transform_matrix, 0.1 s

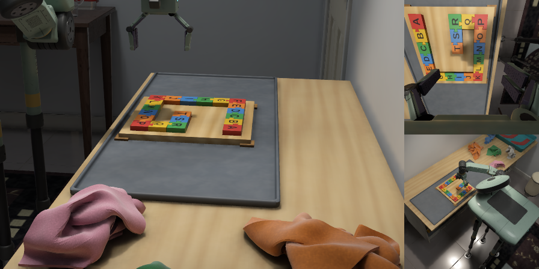R 542 -95 191, 0 0 -100, -100 -1 0, 120. Base. Camera 819 -1593 517, -11 93 -34, 99 12 1
matrix: 0.012 -1.000 0.004 0.542 -1.000 -0.012 0.000 -0.095 0.000 -0.004 -1.000 0.191; gripper: 0.120
base: 0.000 0.000 0.000

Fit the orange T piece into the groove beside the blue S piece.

done
